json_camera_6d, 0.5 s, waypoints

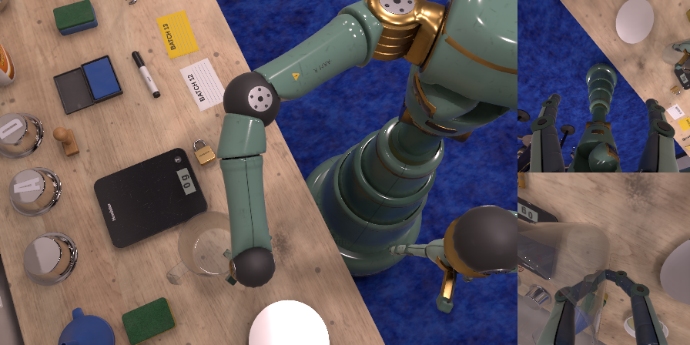R -42 170 911, -20 16 97, 76 65 5, 0, tips 0 -3 95, 0 4 95. L 228 121 638, 1 32 95, -93 -34 12, 83, tips 0 50 96, 0 -49 97. Camera 1050, -1 -32 -95
{"right": {"position": [-0.042, 0.170, 0.911], "rotation": [0.622, -0.743, 0.246, 0.758, 0.650, 0.047], "gripper": 0.000, "thumb": [0.000, -0.003, 0.095], "index": [0.000, 0.004, 0.095]}, "left": {"position": [0.228, 0.121, 0.638], "rotation": [-0.365, 0.884, -0.292, -0.931, -0.344, 0.123], "gripper": 0.083, "thumb": [0.000, 0.050, 0.096], "index": [0.000, -0.049, 0.097]}}

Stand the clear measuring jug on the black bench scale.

{"right": {"position": [-0.042, 0.163, 0.889], "rotation": [0.622, -0.743, 0.246, 0.757, 0.651, 0.051], "gripper": 0.000, "thumb": [0.000, 0.026, 0.061], "index": [0.000, -0.031, 0.041]}, "left": {"position": [0.228, 0.121, 0.638], "rotation": [-0.365, 0.884, -0.293, -0.931, -0.344, 0.122], "gripper": 0.083, "thumb": [0.000, 0.050, 0.096], "index": [0.000, -0.049, 0.097]}}
